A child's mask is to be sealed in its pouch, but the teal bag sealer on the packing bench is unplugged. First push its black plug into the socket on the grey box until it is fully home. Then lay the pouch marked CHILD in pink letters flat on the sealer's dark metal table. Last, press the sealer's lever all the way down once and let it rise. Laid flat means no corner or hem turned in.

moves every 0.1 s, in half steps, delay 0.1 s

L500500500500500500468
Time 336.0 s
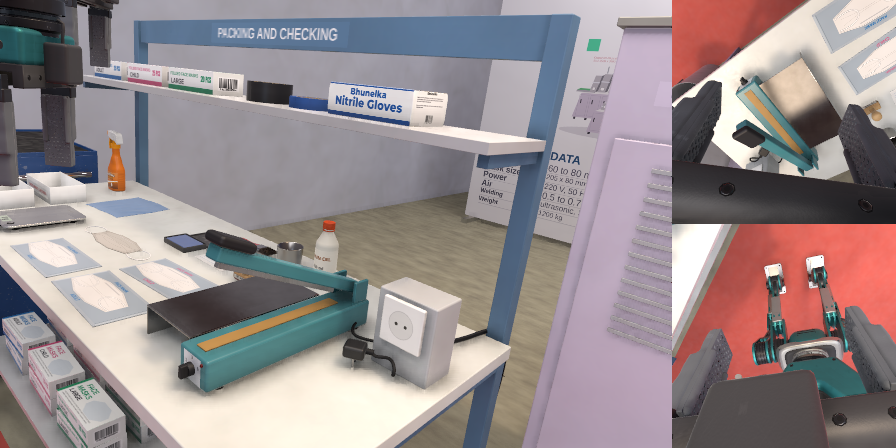C516 R427530369500600500503500400094e423502300 L407504438500600500496500600094e350484470

L514506497484494490500
L537514493458484477500
L551518493441480472500
L558518491437484473500
L559514487439488475500
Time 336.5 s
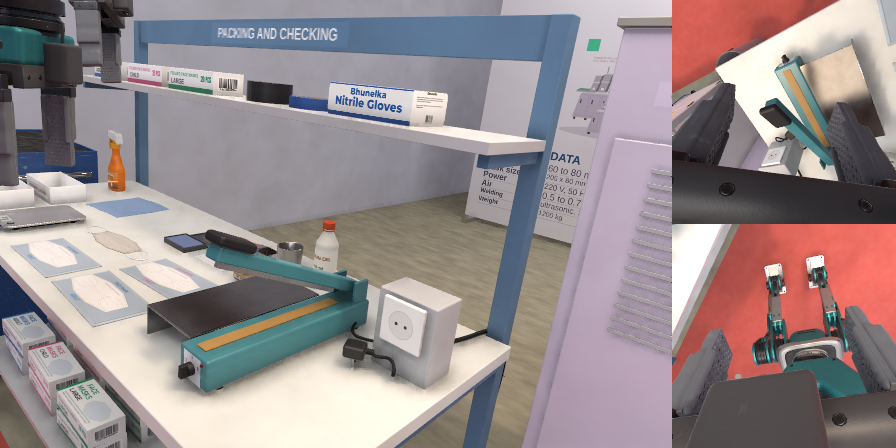C516 R427530369500600500503500400094e423502300 L415507436518594469488533594070e349493478

L558510486439490477500
L556506490437490479500
L556506493439490480500
L554504493440490482500
L555500494440488482500
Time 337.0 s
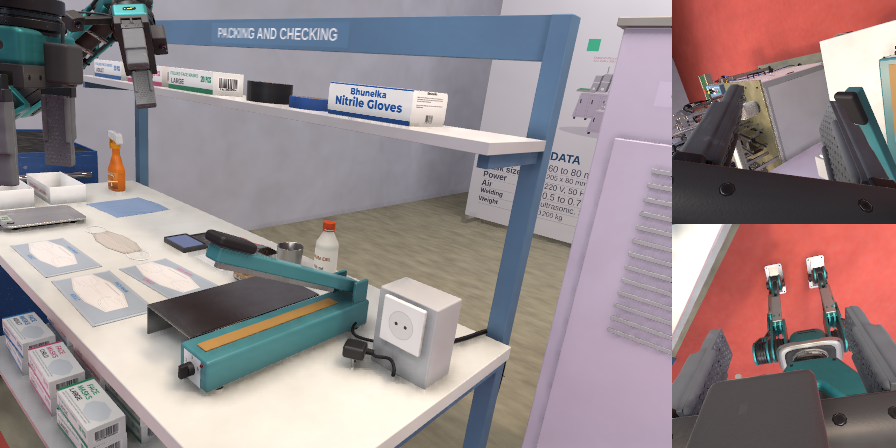C516 R427530369500600500503500400094e423502300 L431510433539556427493581558062e352519490

L554500496442486483500
L551498499443484484500
L552496500443484487500
L552496500445484489500
L538498500460486492500
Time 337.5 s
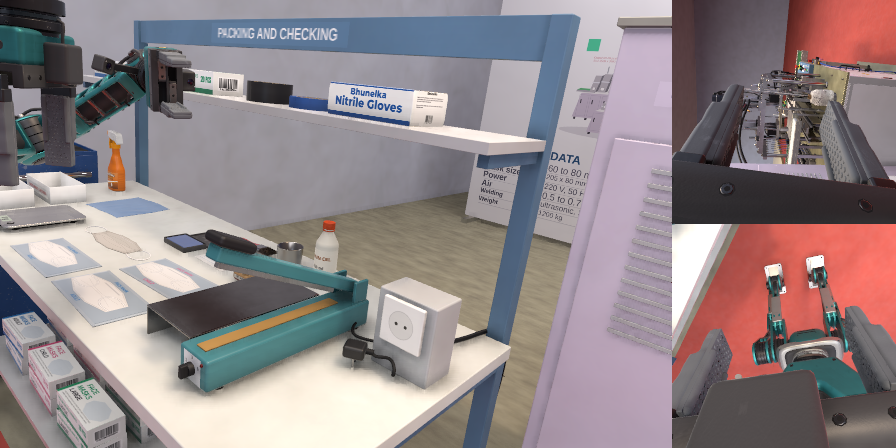C516 R427530369500600500503500400094e423502300 L445509433554504416501600506062e353543492

L516498501482492496500
hold
hold
L503500500497498500500
L518500501480492498500
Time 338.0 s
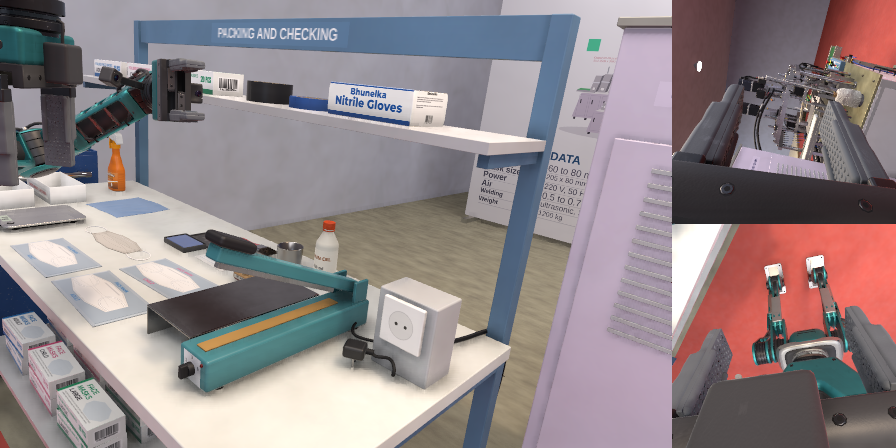C516 R427530369500600500503500400094e423502300 L449509433558491419504600492062e354549491

L535500503462484494500
L544502506455480495500
L543504507455478498500
L541504506456478500500
L543504507456480500500
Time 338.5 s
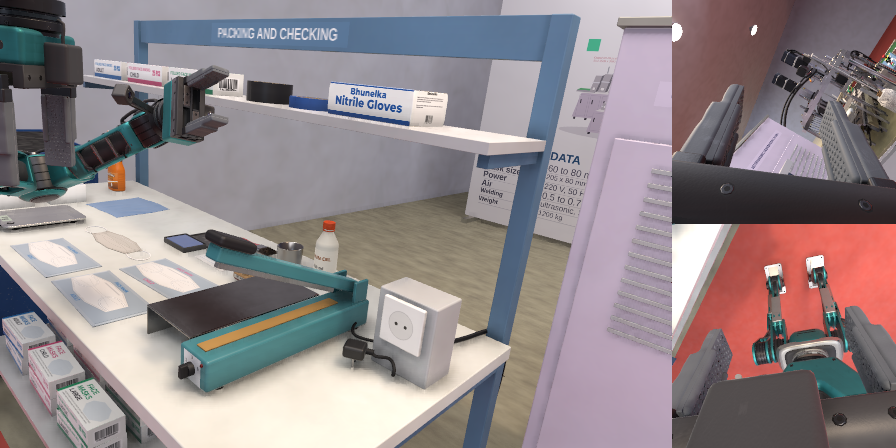C516 R427530369500600500503500400094e423502300 L458509434570463438511590459062e357561488

L544504506455480501500
L544504503455478501500
L544504503455478501500
L543504505456478502500e559562441
L543508505456476505500e563558431
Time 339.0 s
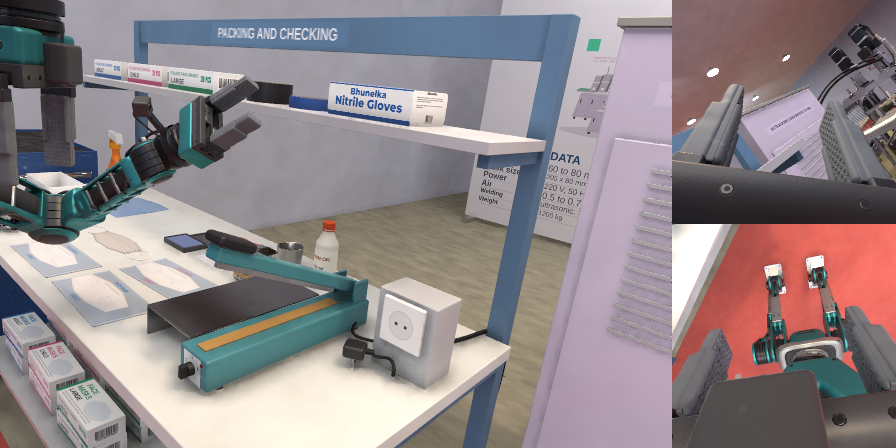C516 R427530369500600500503500400094e423502300 L471510435579444474522565428062e369578478

L542512502456476508500e563552422
L541514500456476511500e564544415
L542518499458478512500
L544524498459478514500
L542530496461478518500
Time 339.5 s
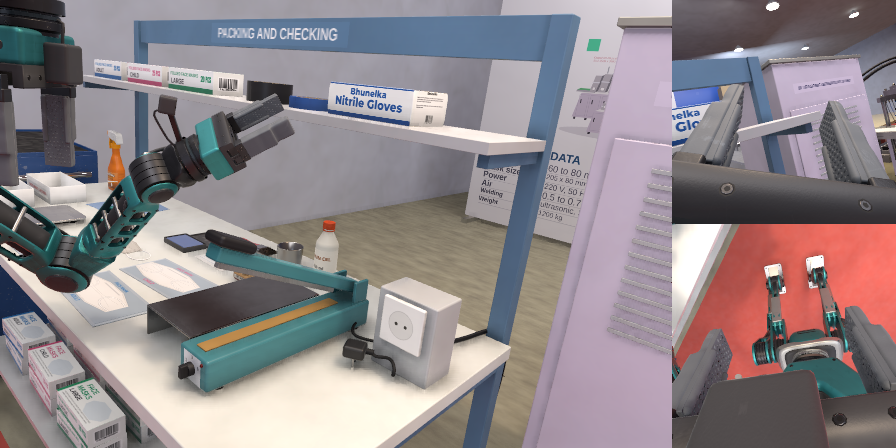C516 R427530369500600500503500400094e423502300 L482514435585449514535535413062e387591456

L542534496462478519500
L542538499465478519500
L542544499465478519500
L541548498467478521500
L541552498468478522500
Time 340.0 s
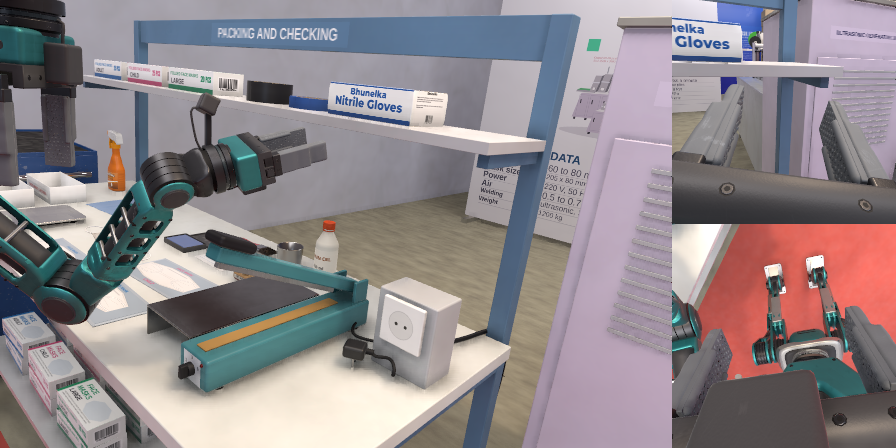C516 R427530369500600500503500400094e423502300 L494524435585475546550512414062e401593432

L540556499469478521500
L538560500469476521500
L535562501469476521500
L532564498472476520500
L530566498474474519500
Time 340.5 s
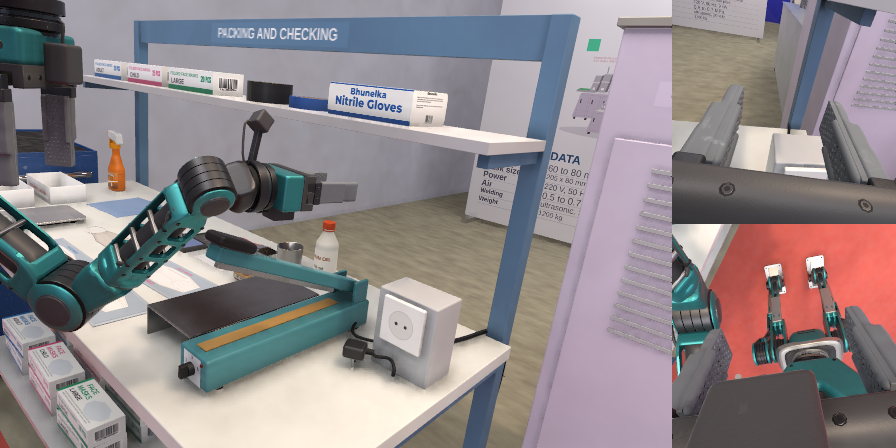C516 R427530369500600500503500400094e423502300 L505540435574508566567499426062e410585415

L525566497475474518500
L523566497476474519500
L520566497476474519500
L517568497478476518500
L514568494478480518500
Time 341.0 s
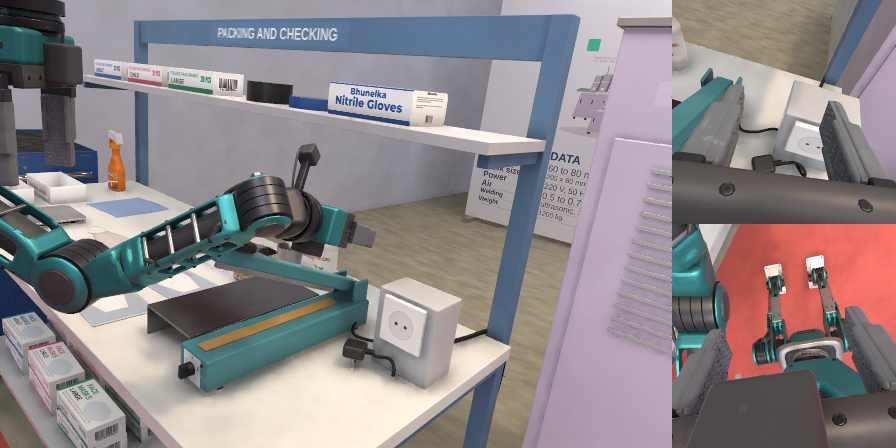C516 R427530369500600500503500400094e423502300 L512559434552536577584497445062e418573405

L510564496478482518500
L507540496486490512500
hold
hold
L500500500500500500500
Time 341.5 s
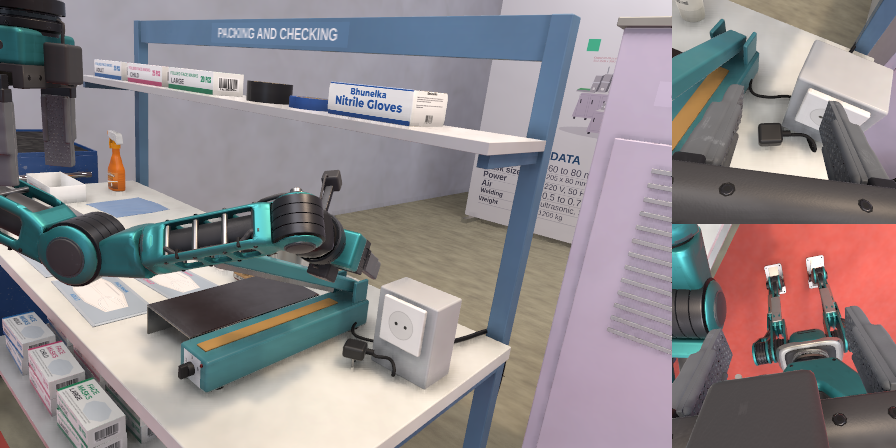C516 R427530369500600500503500400094e423502300 L514569433539550577589500454062e422562403

hold
hold
hold
R500506500e500508500 L499506501e498510496
R500518500e500520500 L499518501e498520496
R500532500e500532500 L500532500e500532500
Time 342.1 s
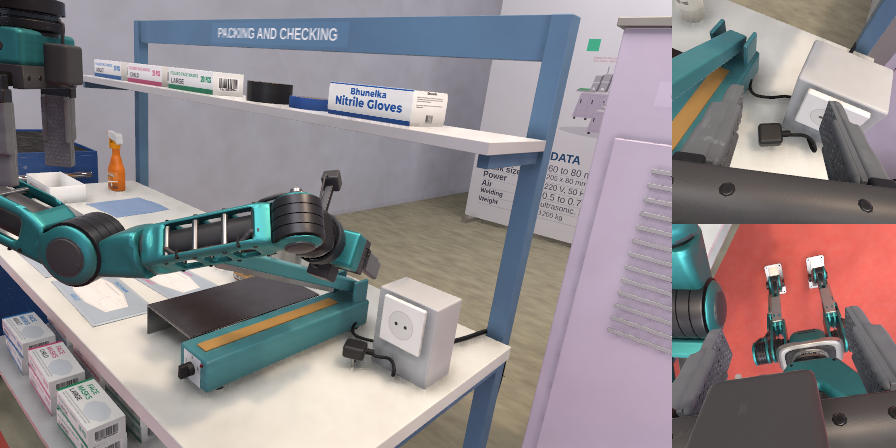C516 R427531369500600500503500400094e423503300 L514570433539550577589500455062e422562403

R500542500e500540500 L501542499e500540500
R500552500e501546499 L500552500e500546500
R500550500e503546497 L500550500e500546500
R501544499e501542499 L500542500e500542500
R500540500e500540500 L500538500e500540500
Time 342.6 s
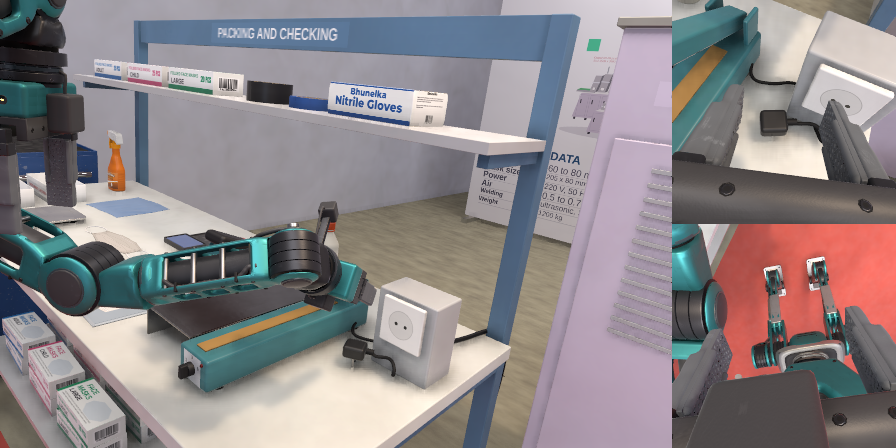C516 R427542369500600500503500400094e423514300 L514582433539550577589500455062e422573402

R500540500e500540500 L500540500e500540500
R500540500e500540500 L500540500e500540500
R500538500e500540500 L500540500e500540500
R500538500e500540500 L500538500e500540500
R500540500e500540500 L500540500e500540500
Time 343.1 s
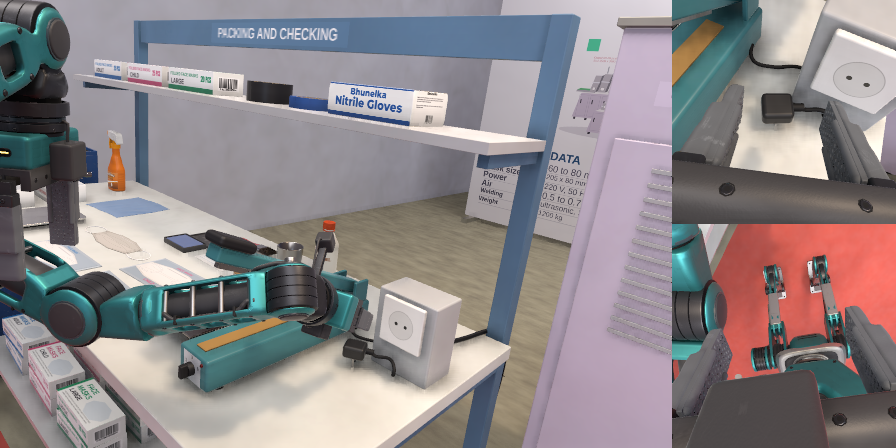C516 R427555369500600500503500400094e423527300 L514594433539550577589500455062e422587402

R500540500e500540500 L500540500e500540500
R500538500e500540500 L500540500e500538500
R500536500e500538500 L500536500e500538500
R500532500e499536501 L500532500e501536499
R500524500e497528503 L500522500e503530500
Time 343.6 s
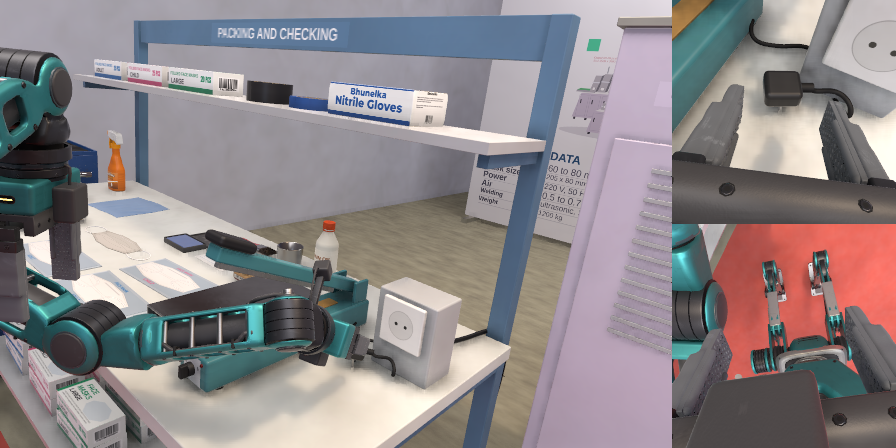C516 R427564369500600500503500400094e423536300 L514604433539550577589500455062e422596402

L500510500e503514500
hold
hold
hold
hold
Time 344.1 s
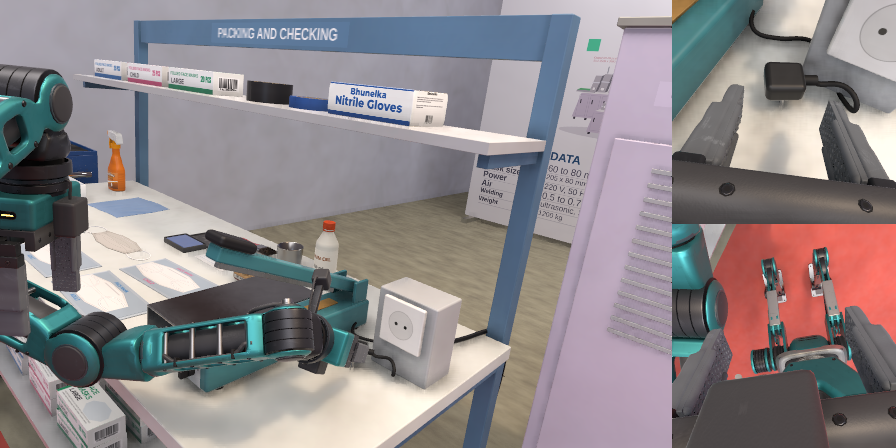C516 R427567369500600500504500400094e423540300 L514606433539550577589500455062e422599402

L503506506
L507510515500498500500
L513516527
L516520532500498500500
L516520532
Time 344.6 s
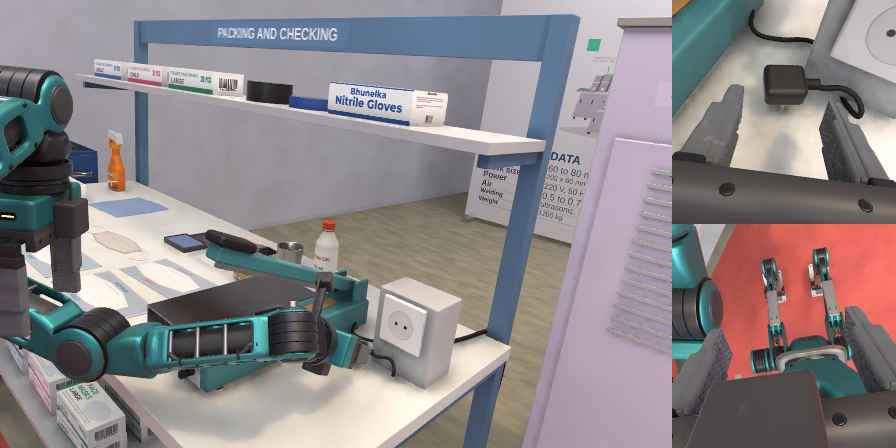C516 R427567369500600500503500400094e423540300 L515609436539550578590500455062e423598404

L515518528
L510514521
L506510511
L503504506
hold
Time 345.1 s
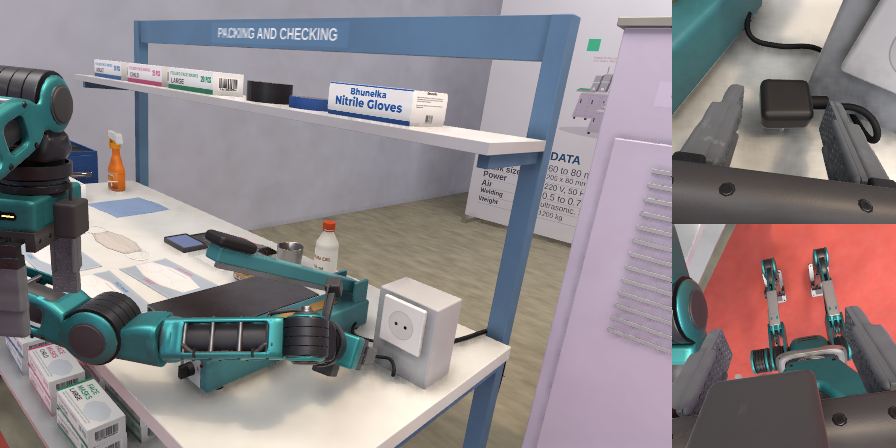C516 R427567369500600500503500400094e423540300 L519613443538550578590500456062e425593408

hold
hold
L500500500500500500466
hold
hold
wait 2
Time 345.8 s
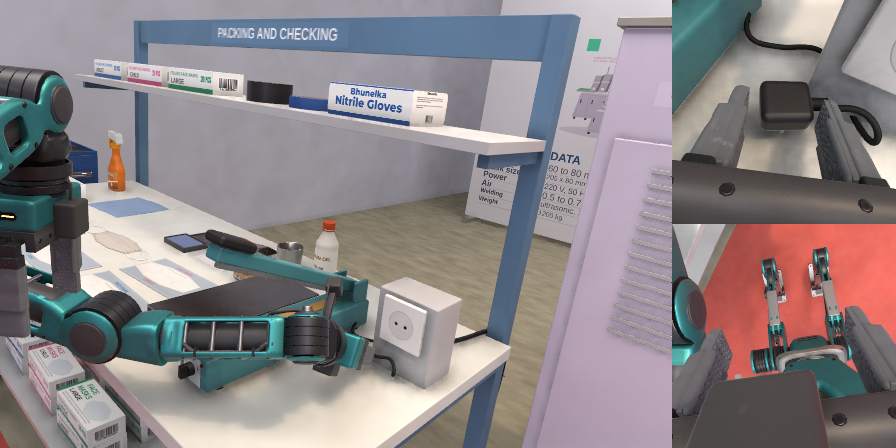C516 R427567369500600500503500400094e423540300 L519613443538550578590500456050e425593408

hold
hold
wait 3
L500498494
L495496487
L489492473
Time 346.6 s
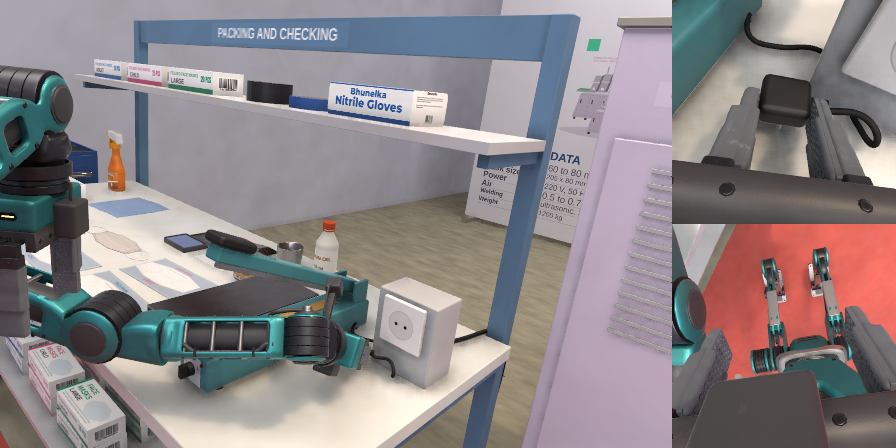C516 R427567369500600500503500400094e423540300 L519613443538550578590500456039e425593408

L485492458500498500500
L479492438
L474494426
L471496417500500500500
L468496412500498500500
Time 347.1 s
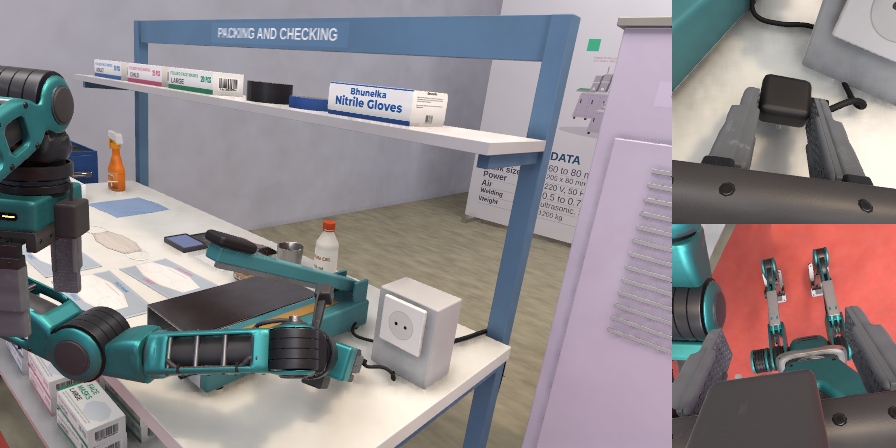C516 R427567369500600500503500400094e423540300 L514612430537550578591500458039e422598401

R499500499 L467494407
L465490400499502499500e486508459
L468490409499502499500e488504469
L480508448e494500483
L489508471
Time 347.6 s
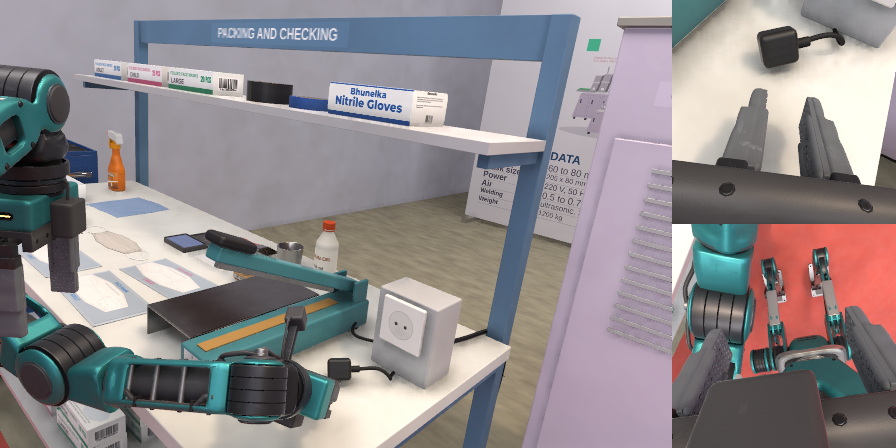C516 R427567368500600500503500400094e423540300 L506611408536550579591500459028e419599391

L492504482
hold
hold
L500500500
hold
L501500501501500499540
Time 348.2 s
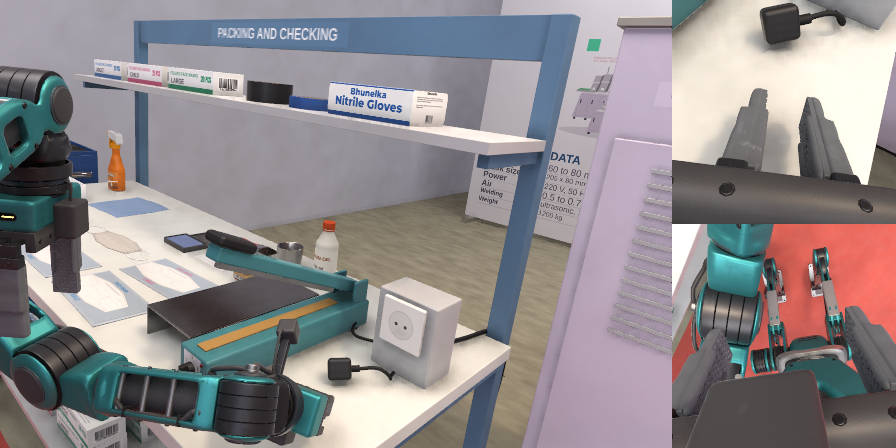C516 R427567369500600500503500400094e423540300 L504612403535550579591500459028e419599389

L502498507504498498540
L503498517507498498540
L506496531513496495540
L507496545518494492500
L508494555522494491500
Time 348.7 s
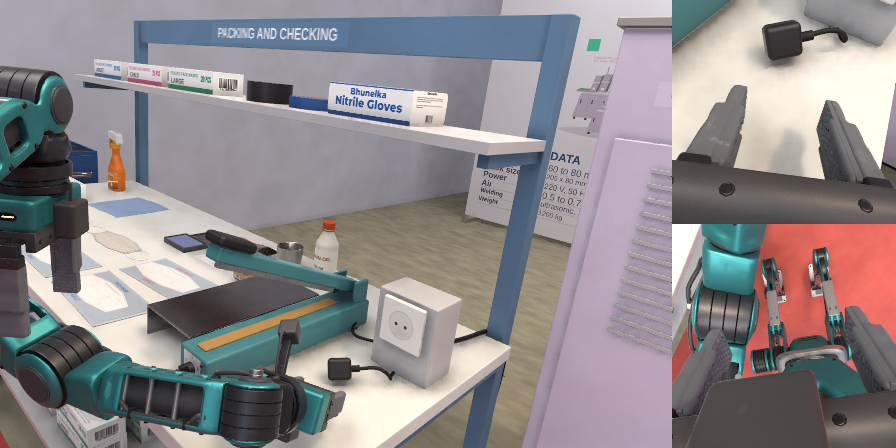C516 R427567369500600500503500400094e423540300 L505612408535543583592501462062e419599391

L508494558524494490500
L508496555522494491500
L508496546521494492500
L505496532515496495500
L502496521508498497500
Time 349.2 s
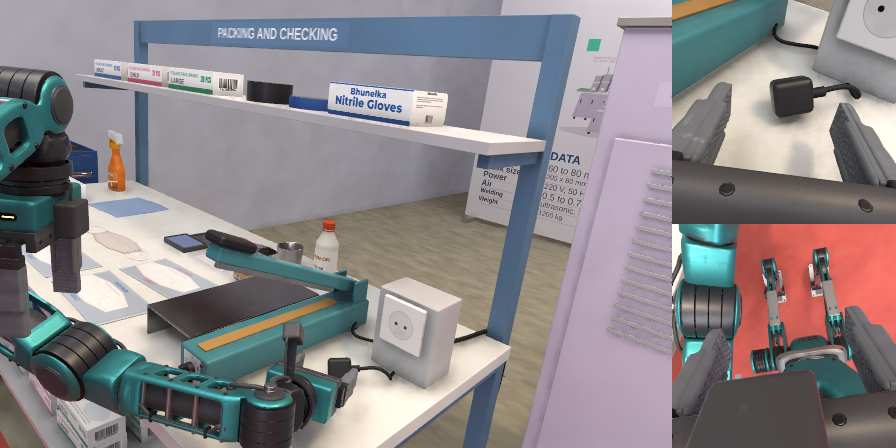C516 R427568369500600500503500400094e423540300 L507610422532522592594500467080e420601397

L502500510
L500500503501500499500
L500500500
hold
hold
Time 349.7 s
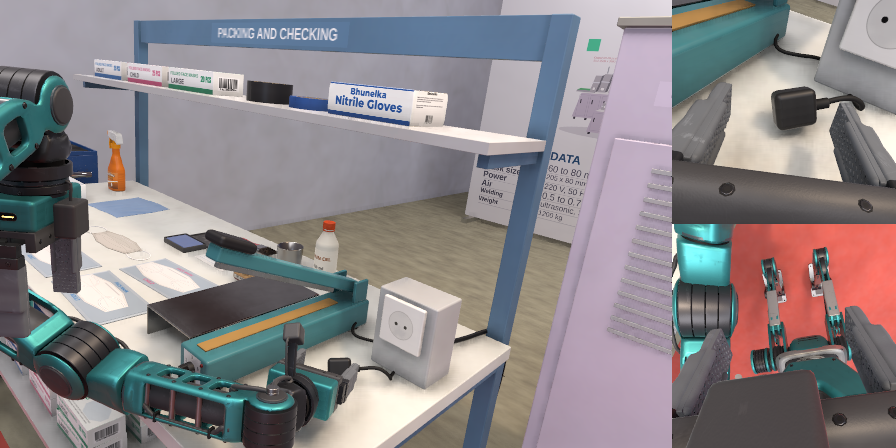C516 R427567369500600500503500400094e423540300 L507610424532519593595500468080e421601398

hold
Le503496508
Le507492515
Le508492518
Le508490518
Le508488518
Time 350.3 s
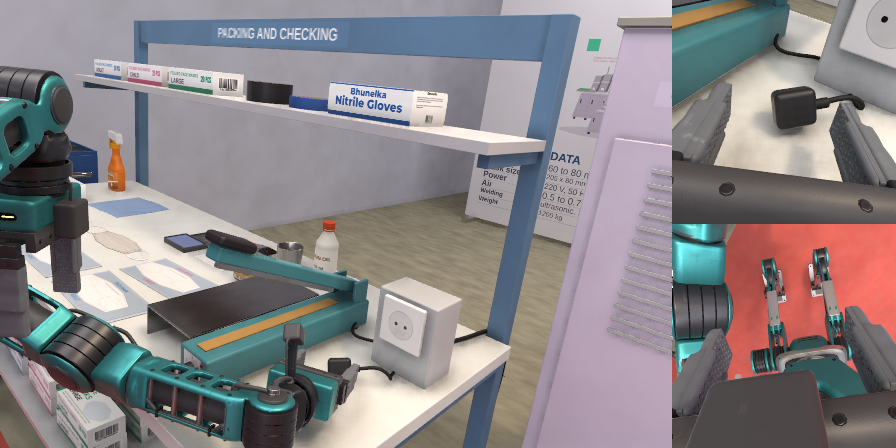C516 R427568369500600500504500400094e423540300 L507610424532519593595500467080e422600401

Le507486515
Le509484514
hold
L500498503e510484512
Le510480515
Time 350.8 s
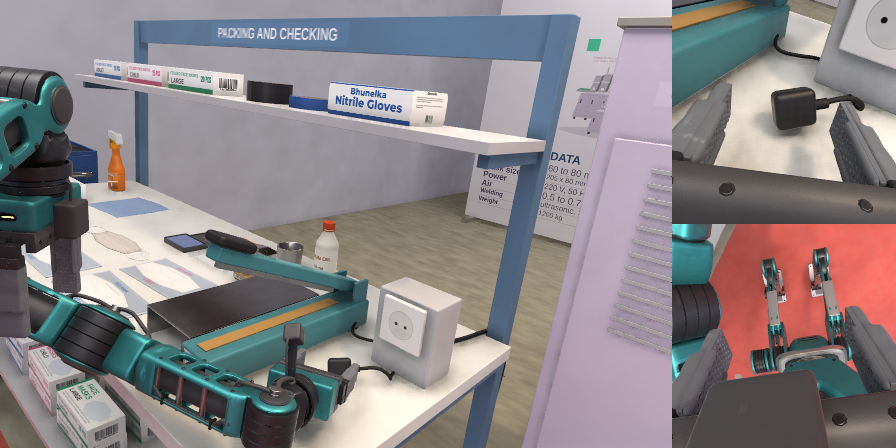C516 R427568369500600500503500400094e423540300 L507610424532519593595500467080e423597405

Le509482511
Le507482507
Le507480504
Le507478504
Le506480503
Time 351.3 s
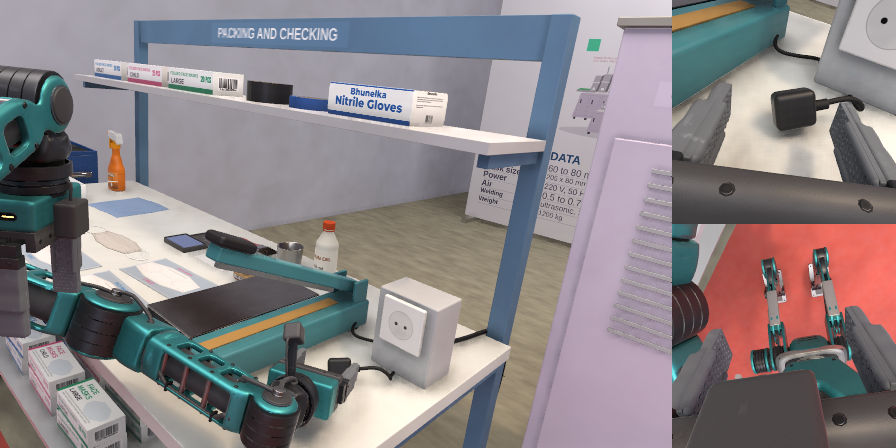C516 R427567369500600500504500400094e423540300 L507610424532519593594500467080e425592408

L500498500e507478498
Le506478497
hold
Le504488498
hold
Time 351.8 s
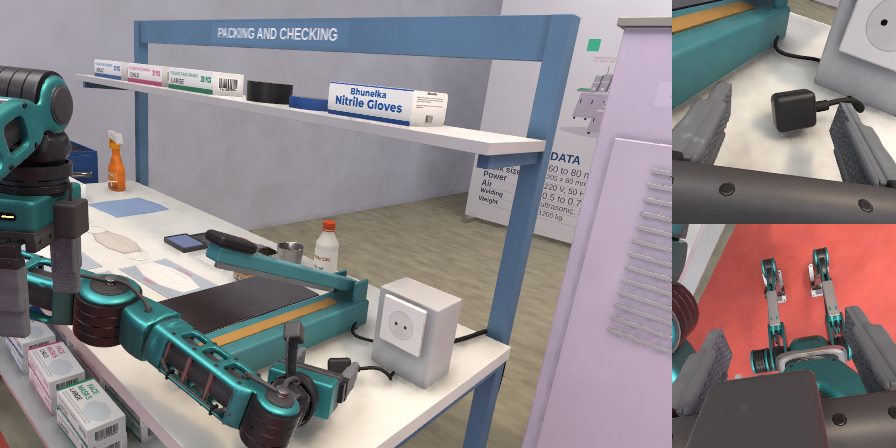C516 R427567369500600500504500400094e423540300 L507610424532519593595500467080e426586408

hold
hold
hold
L504500507496498496491
L509502514493496490500
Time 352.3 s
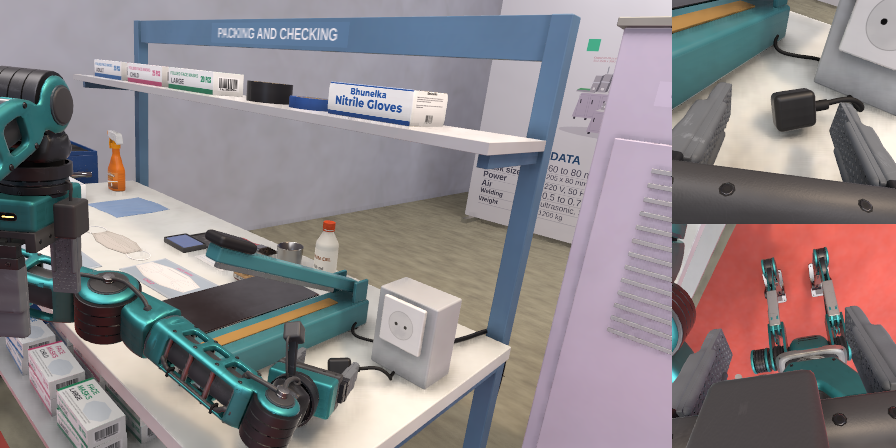C516 R427567369500600500503500400094e423540300 L507610424532519593595500467080e426585408

L513504521490496488500
L516506526488498489500
L518506531491498492500
L515506531
L509506522
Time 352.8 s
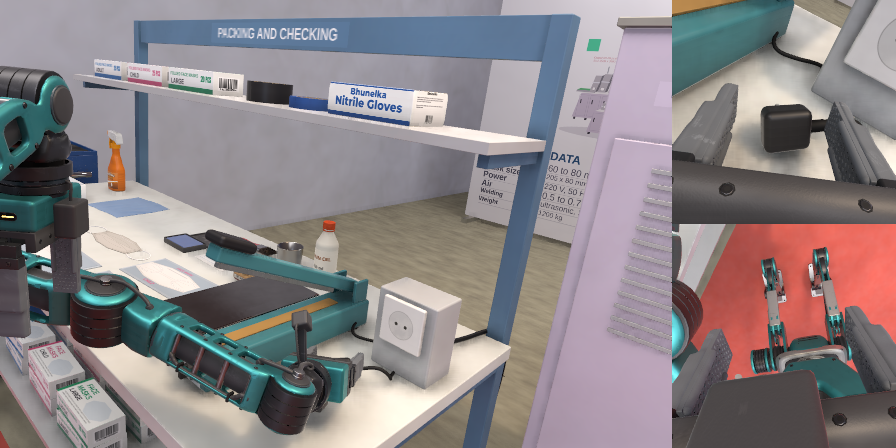C516 R427567369500600500503500400094e423540300 L511611431531524592595489471071e426586406

L506504517
hold
L501502501
hold
hold
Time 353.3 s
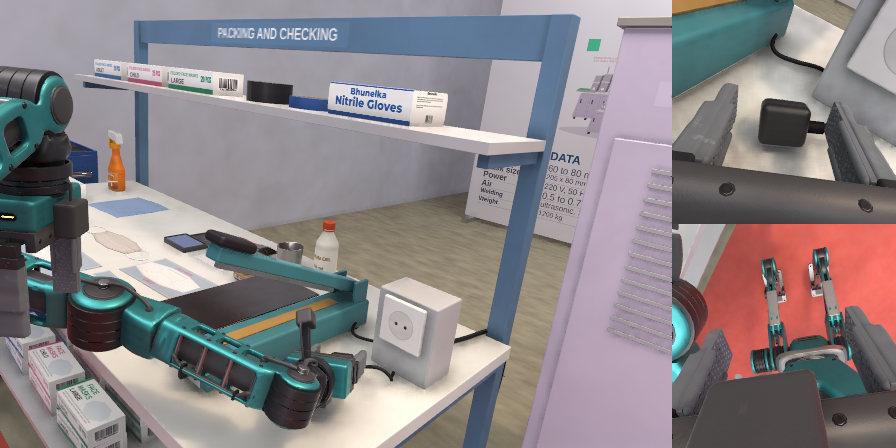C516 R427567369500600500503500400094e423540300 L512612434531524592595488471071e426586405

hold
L500496500499502501487
L500490503
L500486508499502504500
L503486508497502506500
L507494513497502506500
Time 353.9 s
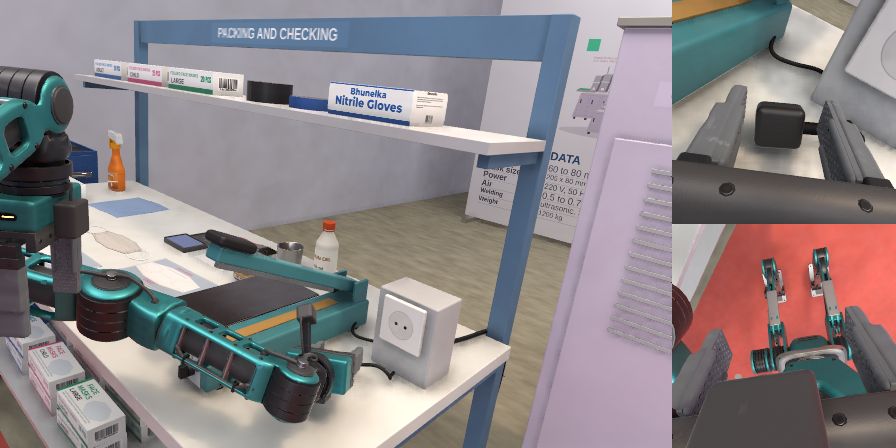C516 R427568369500600500503500400094e423540300 L512610435532525591595490470058e427585410

L510502518497502506500
L507508513499502504500
L504510504
L503512500
L501510499
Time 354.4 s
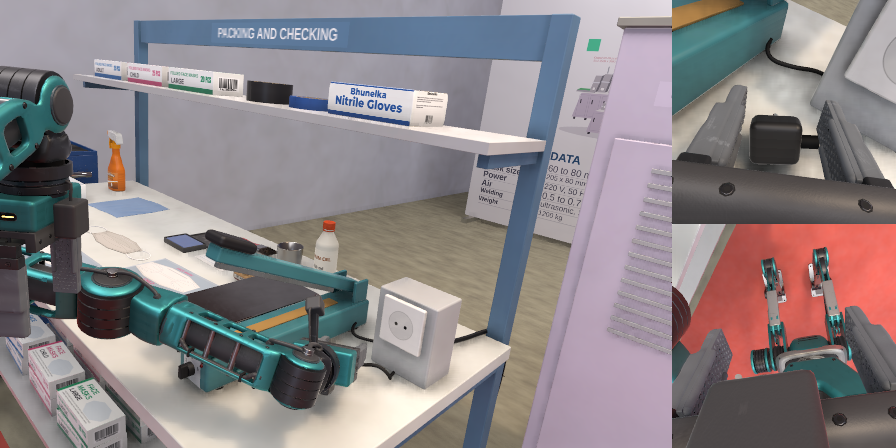C516 R427567369500600500503500400094e423540300 L514610438532528590595493468058e427584409

hold
hold
hold
L499500499506502497500
L497500500511502497500
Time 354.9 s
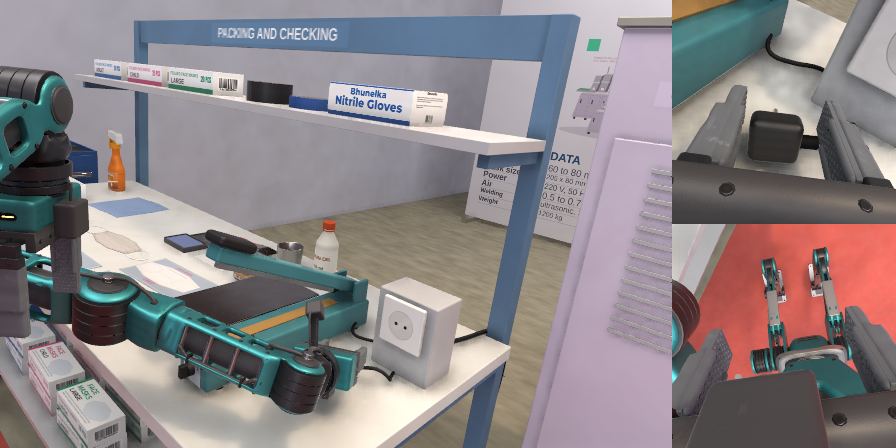C516 R427567369500600500503500400094e423540300 L514612438532528590595493468058e426585407

L496500502514502497500
L496500499513502495500
L497500500508502497500
hold
hold
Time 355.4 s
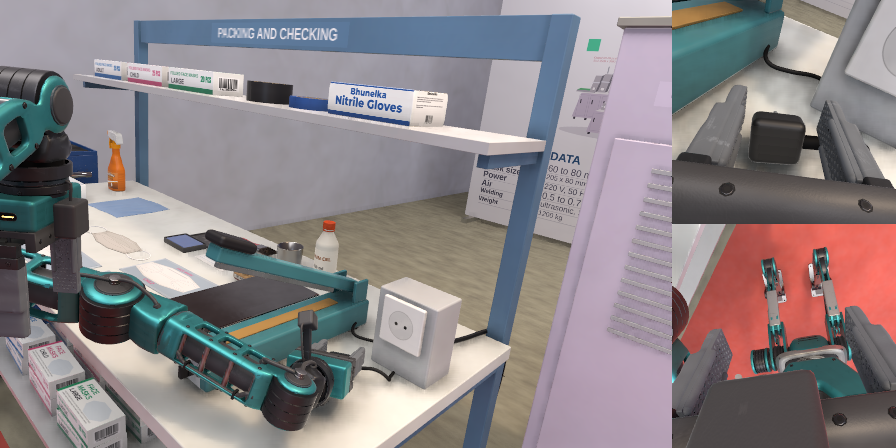C516 R427567369500600500503500400094e423540300 L514612438535518592594493465058e426587412

L500502500500500500469
hold
hold
hold
hold
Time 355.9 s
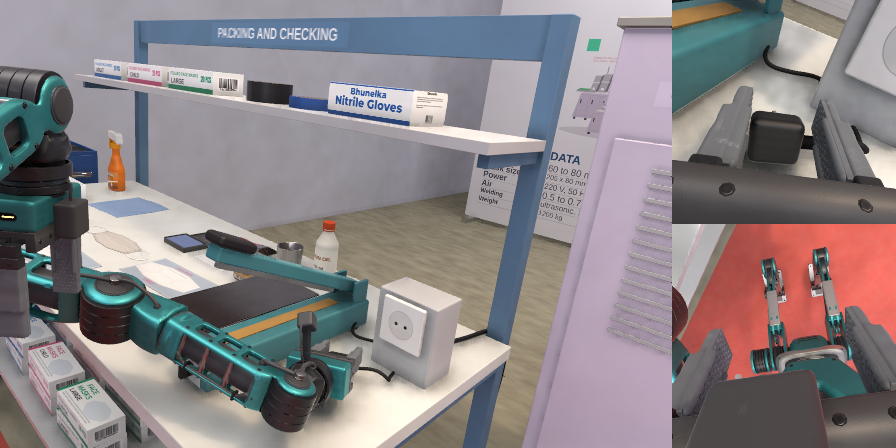C516 R427567369500600500503500400094e423540300 L514612438535517592594493465045e426587412

hold
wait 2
L501496499501500501500
L503492497502502504500
L506484497504506507500
L510478498507508513500
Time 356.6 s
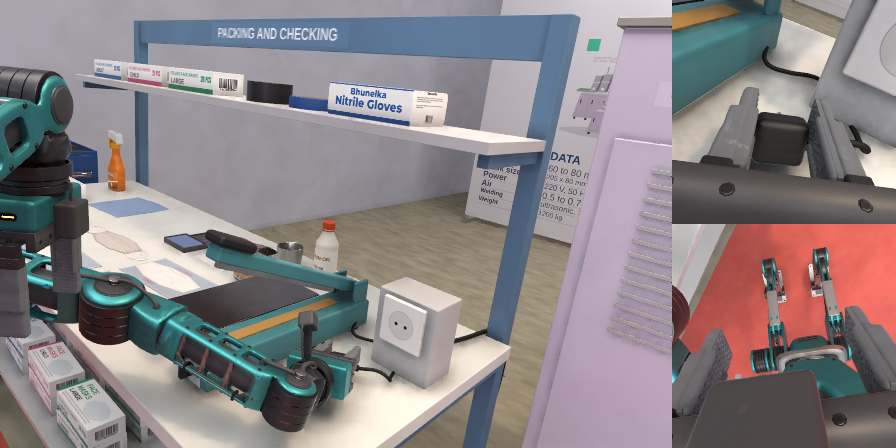C516 R427568369500600500503500400094e423540300 L514611437536517592593495465040e426587412

L515476495513512521500
L520476491519516529500
L524478490525520535500
L527482487528522538500
L529484487528524540500
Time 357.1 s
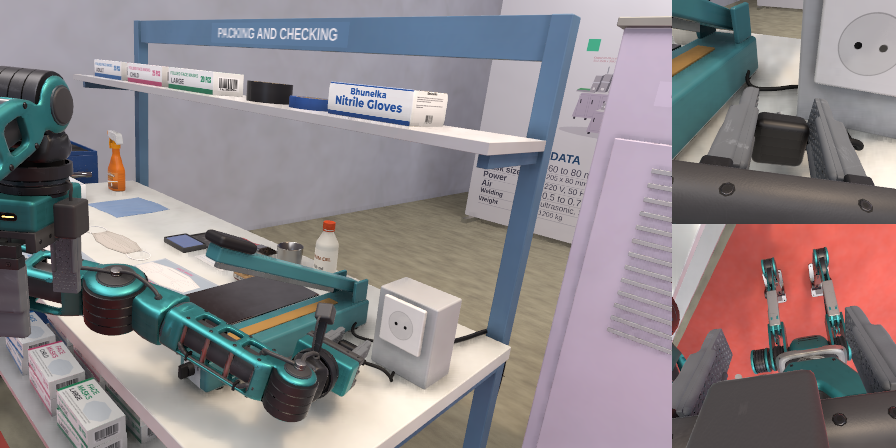C516 R427567369500600500503500400094e423540300 L519605435545512588585526453040e427584413

L528486485529524542500
L527486487532524542500
L527488487534522540500
L524488487535522539500
L522488485538522539500
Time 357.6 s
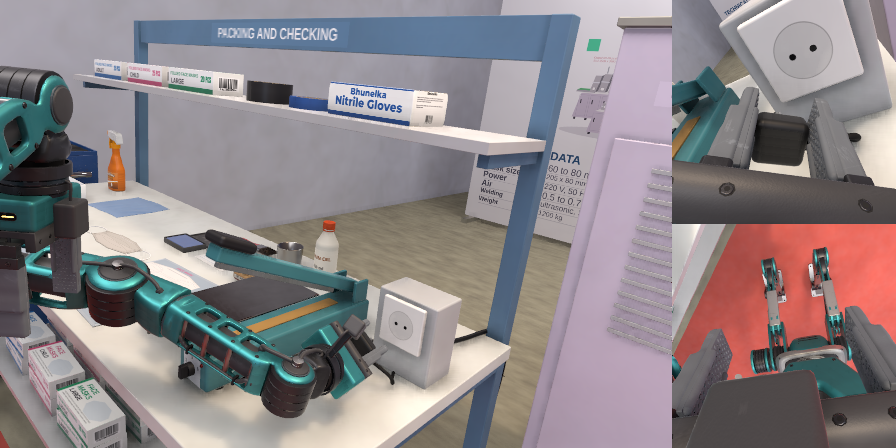C516 R427567369500600500503500400094e423540300 L526601432558507581559565452041e427582415

L521488490539520537500
L520490488540518536500
L520490488542518534500e500484511
L520490488540518533500e499480513
L517490491536516532500
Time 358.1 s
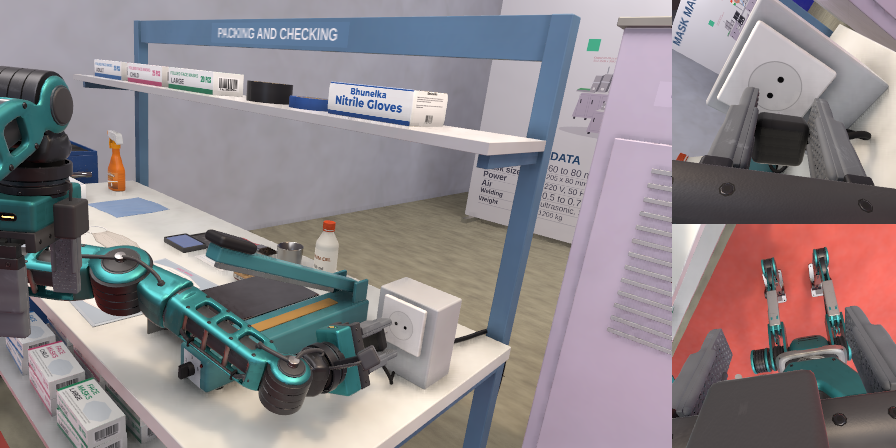C516 R427568369500600500503500400094e423540300 L531598428571500571523594476041e427579419

L514492491532514528500
L508494494522510518500
L506496497512506511500
L503496497506504506500
hold
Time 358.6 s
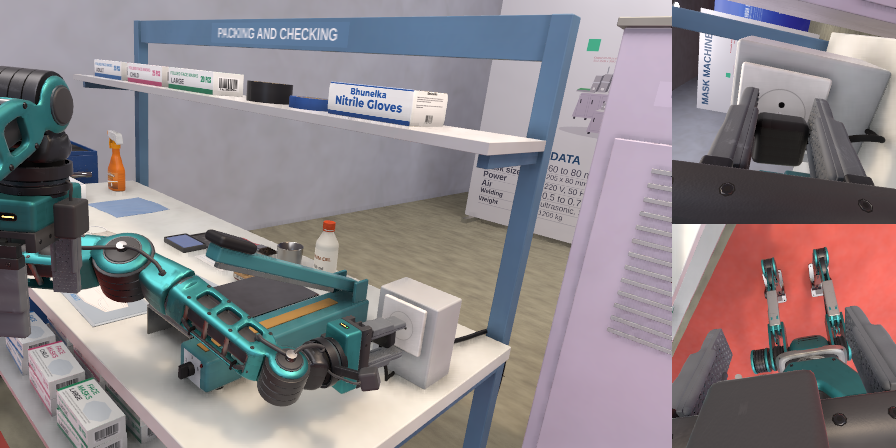C516 R427568369500600500503500400094e423540300 L535596426579500562500600499040e427575423

hold
hold
L501500501499500501500
L504500501496502504500
L506500503493506504500
L507502504493506504500
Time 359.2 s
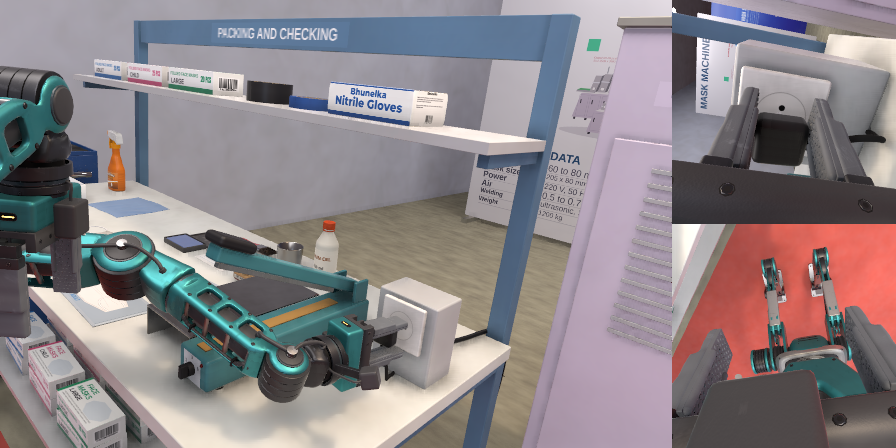C516 R427568369500600500503500400094e423540300 L535596426579502561499600498040e427575423

L509502505
L507500507499502501500
L506502506
L506500508
L506500506
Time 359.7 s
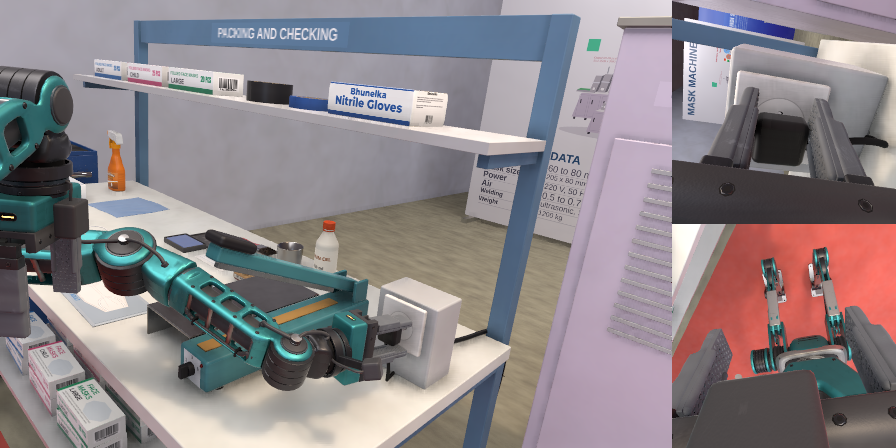C516 R427567369500600500503500400094e423540300 L537596428581506558496600495040e427574425

L504500504
hold
hold
hold
L504500504501500499500
L507500507503500497500
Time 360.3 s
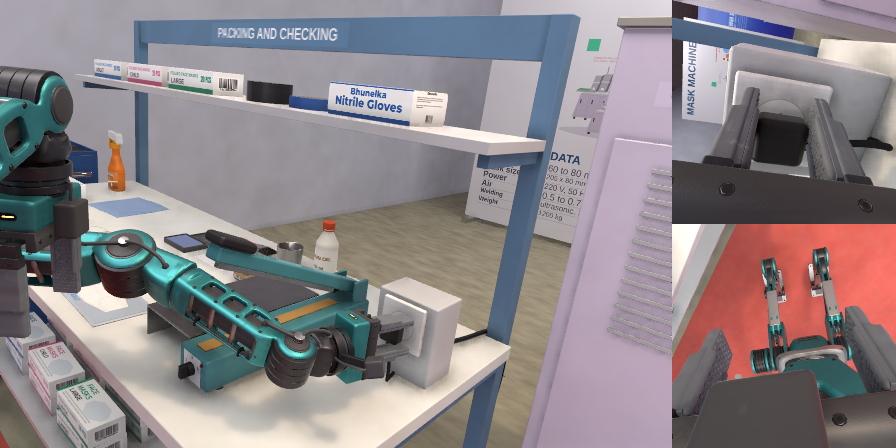C516 R427567369500600500503500400094e423540300 L538596429581506558496600495040e427575424

L512500511
L517498517503502497500
L520498519
L520498519
L523498525
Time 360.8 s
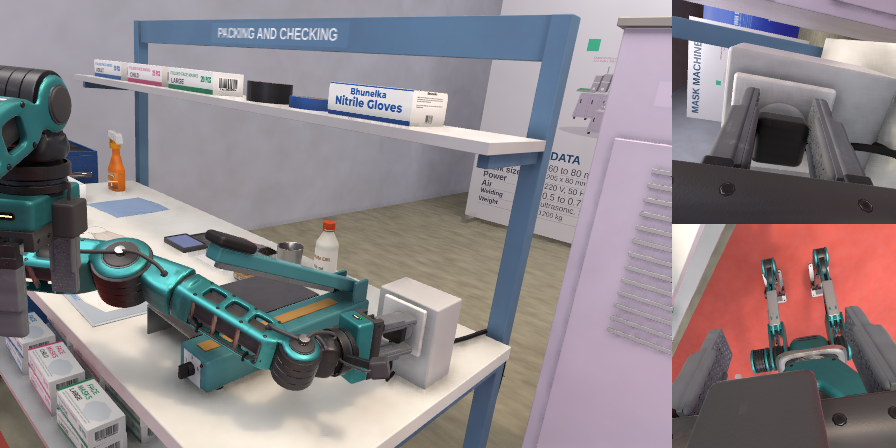C516 R427567369500600500503500400094e423540300 L539597431580504559498600496040e427578421

L525498526
L523498528
hold
hold
L519498521
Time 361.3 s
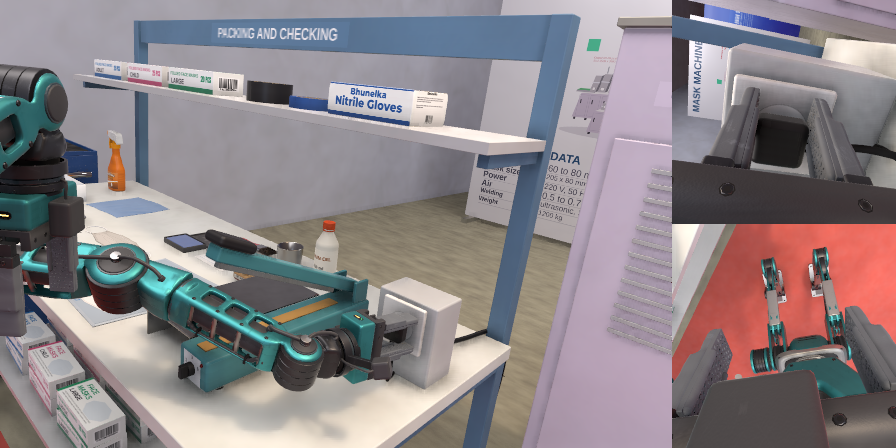C516 R426567368501600500503500400094e423540300 L540596431580504560498600496039e427579419

L513500515
L509500508
L503500503
L501500501
L501500501499502501515
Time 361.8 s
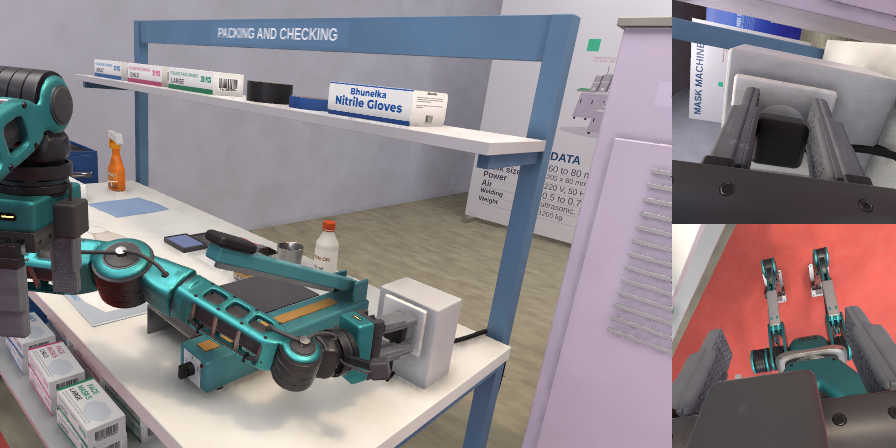C516 R427568369500600500503500400094e423540300 L540597431581503559499600497039e427578421

L501500501499500501510
hold
L501502499
hold
hold
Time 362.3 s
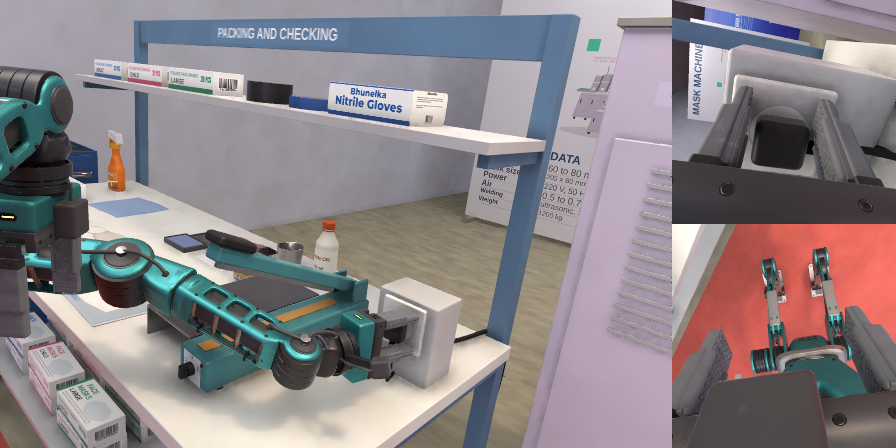C516 R427568369500600500503500400094e423540300 L540596431581504559498600496049e427577421

hold
L496500496
L490500488
L483498481503498500500
L478498479504494498500
L478500482506492497500
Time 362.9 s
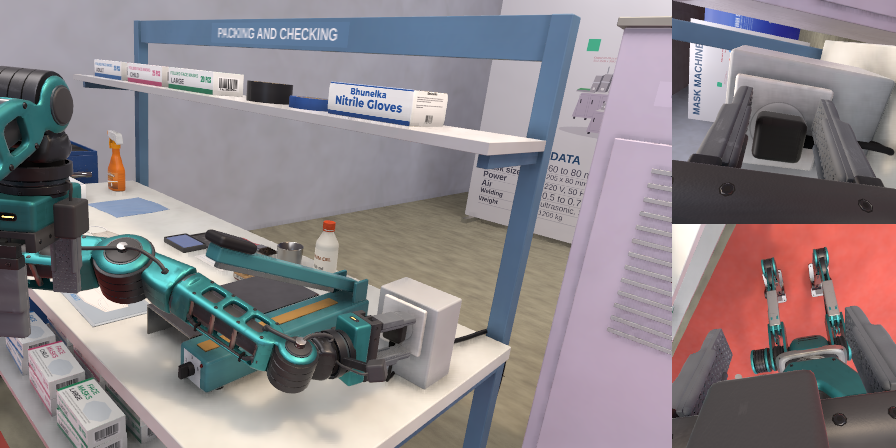C516 R427567369500600500503500400094e423540300 L538596428581503559498600497049e427576423

L483500483506492497500
L490500490
hold
hold
L501500501500500500467
